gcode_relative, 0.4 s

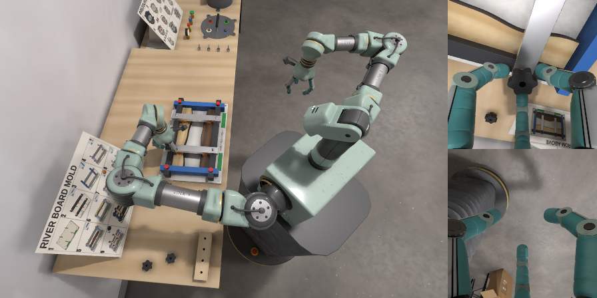R 334 -355 170, 0 1 -100, -29 -96 -1, 64, tips 0 -40 147, 35 20 147, -35 20 146. L 517 257 101, 0 -2 -100, -100 -5 0, 39, tips 0 28 147, 24 -14 147, -24 -14 147. Base. Camera 6 358 1002, 34 -27 -90, -65 -76 -1

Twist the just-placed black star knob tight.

T1 G91 G1 X0.0 Y0.0 Z0.0 A0.0 B0.0 C0.0 S63.9
T2 G91 G1 X-0.2 Y-0.3 Z0.3 A0.1 B0.1 C12.3 S40.1
